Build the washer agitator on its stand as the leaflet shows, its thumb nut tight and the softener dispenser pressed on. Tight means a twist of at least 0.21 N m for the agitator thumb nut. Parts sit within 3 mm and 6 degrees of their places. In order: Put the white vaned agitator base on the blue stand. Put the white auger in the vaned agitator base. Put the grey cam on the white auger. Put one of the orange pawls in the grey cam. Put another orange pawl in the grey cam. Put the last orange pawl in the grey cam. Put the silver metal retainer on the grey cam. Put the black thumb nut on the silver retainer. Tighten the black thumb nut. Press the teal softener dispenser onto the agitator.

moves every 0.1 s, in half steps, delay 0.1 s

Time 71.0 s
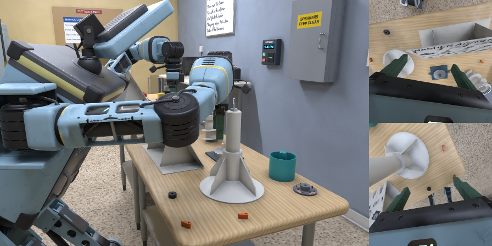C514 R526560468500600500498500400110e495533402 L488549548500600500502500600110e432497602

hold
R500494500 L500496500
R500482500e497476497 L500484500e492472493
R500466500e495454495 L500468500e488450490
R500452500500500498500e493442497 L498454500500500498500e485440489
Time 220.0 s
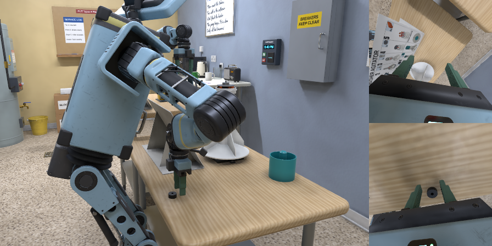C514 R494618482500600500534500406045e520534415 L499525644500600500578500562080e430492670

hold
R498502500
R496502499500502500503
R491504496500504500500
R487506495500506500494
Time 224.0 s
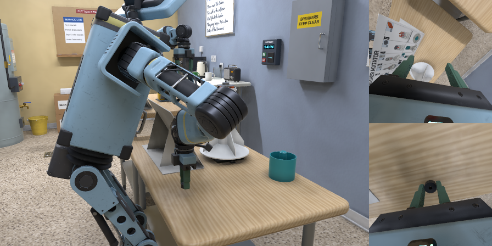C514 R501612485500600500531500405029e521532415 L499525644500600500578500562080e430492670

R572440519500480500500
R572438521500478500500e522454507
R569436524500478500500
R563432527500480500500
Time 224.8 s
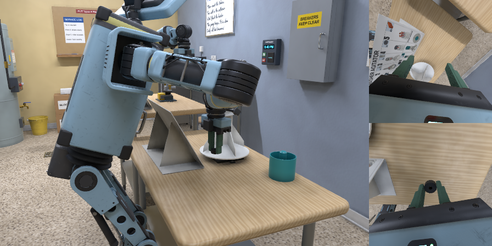C514 R528583496500600500558500419029e530516419 L499525644500600500578500562080e430492670

R529420547500484500500
R525418548500484500500e533458546
R523416550500486500500 Le498496500
R521414551500486500500
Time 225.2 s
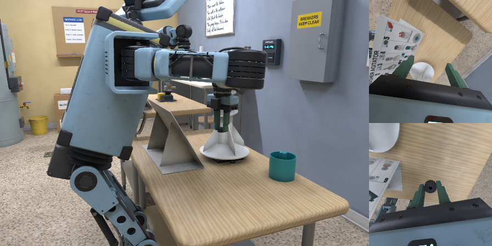C514 R534566507500600500567500426029e537508428 L499525644500600500578500562080e430492671

R521412551500486498500
R519420547500486500500 L500504500
R519416547500484500500
R517418549500484500500
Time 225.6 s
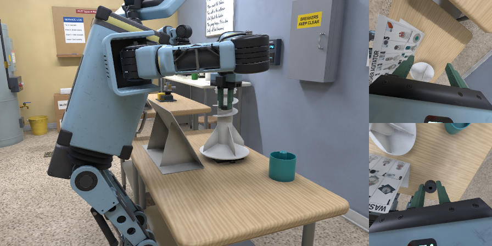C514 R538547517500600500575500434029e542499439 L499525644500600500578500562080e430492670

R518422553500484500500
R519424557500484500500
R518436564500484500500
R516446570500484500500
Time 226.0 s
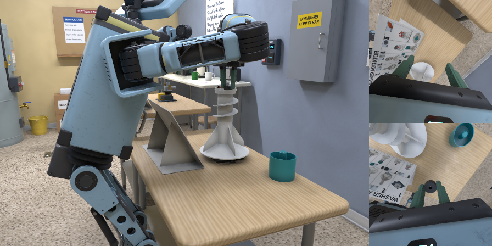C514 R542530529500600500583500444029e545491452 L499525644500600500578500562080e430492670

R513458575500484500500e503470577
R511466577502484498500
R511478576502486498500
R508488574500486500500
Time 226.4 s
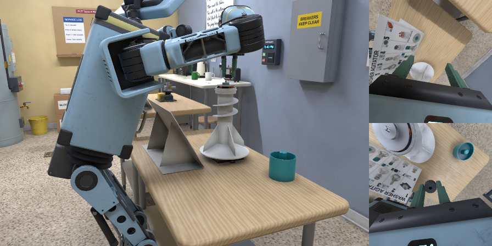C514 R545521545500600500589500454029e546484468 L499525644500600500578500562080e430491670

R507494570500488500500
R504500567502488498500
R503504561502490498500
R502504557502490500500
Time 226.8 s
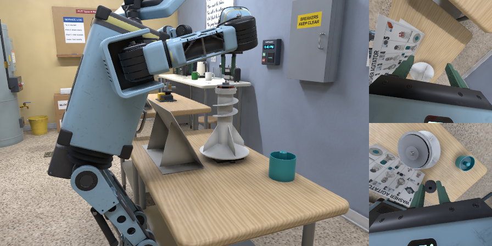C514 R546520560500600499593500463029e544483484 L499525644500600500578500562080e430491670

R501504551500490500500
R501504549500492500500
R502504545500492500500
R501504541502492500500
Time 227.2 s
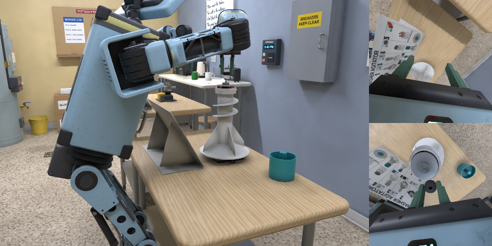C514 R546521572500600499595500469029e541484496 L499525644500600500578500562080e430491670

R501506534502494500500
R503510530500494500500
R501514522
R501518512
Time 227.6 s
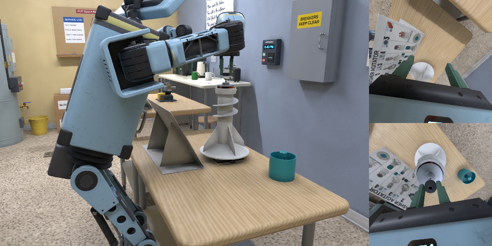C514 R547523579499600499596501474029e538484504 L499525644500600500578500562080e430491670

R501518504
R500514500
R500508500
R500506500
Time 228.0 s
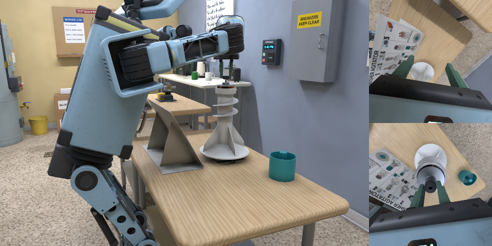C514 R547526580500600500596500474029e538486505 L499525644500600500578500562080e430491670

hold
hold
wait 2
R502502500
R502504498
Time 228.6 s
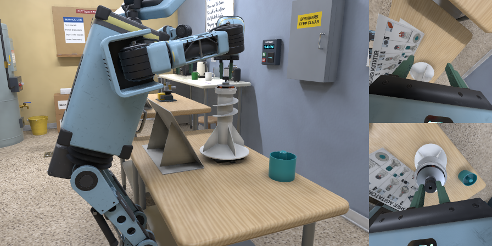C514 R547527580500600500596500474029e538487505 L499525644500600500578500562080e430491670

R502506498
R500504498502500498500
R500504500
R500504500500500500500
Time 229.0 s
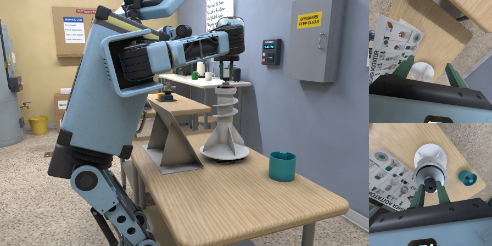C514 R547528579500600500596500473029e539487504 L499525644500600500578500562080e430491670

hold
R500504500
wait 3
R500504500
hold
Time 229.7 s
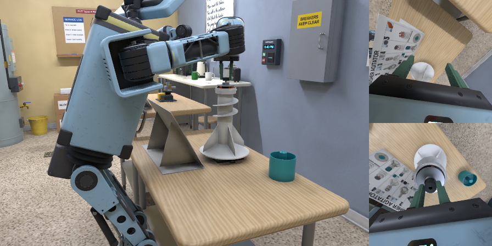C514 R547528580500600500596500473029e539487504 L499525644500600500578500562080e430491670

R500504502
hold
hold
R500498500
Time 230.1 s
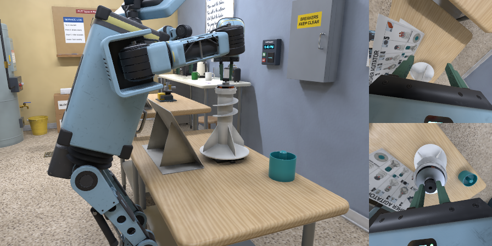C514 R547528580500600500596500473029e539488504 L499525644500600500578500562080e430491670

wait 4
R500502500
hold
R500504500
hold
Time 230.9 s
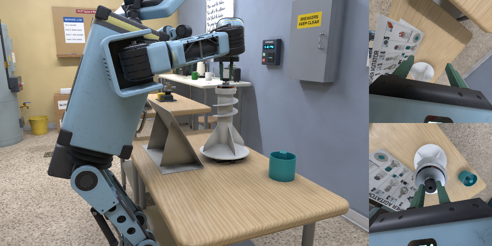C514 R547529580500600500596500473029e539488504 L499525644500600500578500562080e430491670

R500502500
hold
R500502500
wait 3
R498504500500502500500
R498502500500516500500
R500502500500532500500
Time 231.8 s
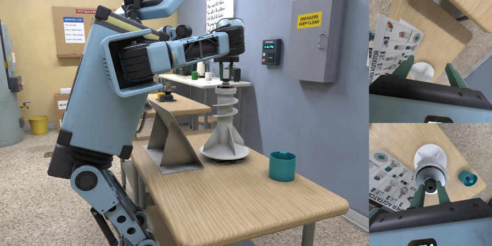C514 R547529580500600500596500473029e539488504 L499525644500600500578500562080e430491670

R500502500500552500500
R500504500500570500500e500490498
R500504500500576500500
R500504500500576500500
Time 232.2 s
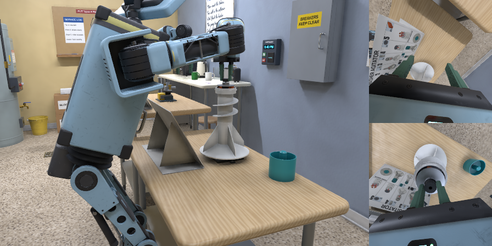C514 R547529580500600500580500440029e539487504 L499525644500600500578500562080e430492670

R500504500500576500500
R500504500500576500500
R500504500500576500500
R500504500500576500500
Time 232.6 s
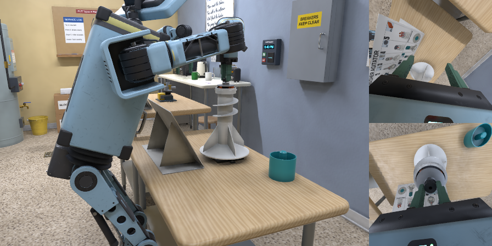C514 R547529580500600500535500406029e539485504 L499525644500600500578500562080e430492670

R500502500500576500500
R500502500500576500500
R500502500500576500500
R500502500500576500500
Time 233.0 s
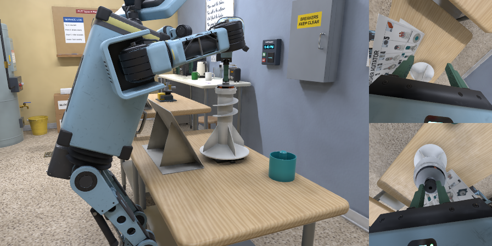C514 R547529580500600500479500402029e538484504 L499525644500600500578500562080e430492670

R500504500500576500500
R502504500500576500500
R502504500500576500500e497488497
R500504500500576500500
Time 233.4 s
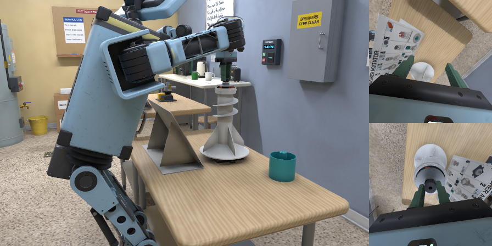C514 R547529580500600500429500429029e538483504 L499525644500600500578500562080e430492670

R500504500500576500500
R500504500500576500500
R500504500500574500500
R500502500500572500500
